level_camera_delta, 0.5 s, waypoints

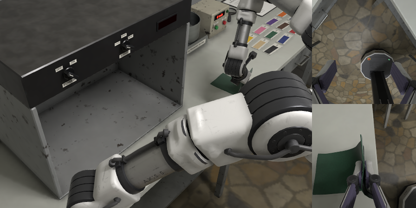R 406 879 1174, 43 71 56, 73 8 -67, 3. L -99 681 303, 0 100 0, -5 0 100, 96. Camera 1800, 1 66 75, 100 -1 0

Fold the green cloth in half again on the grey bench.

R481495521469508474497 L500500500
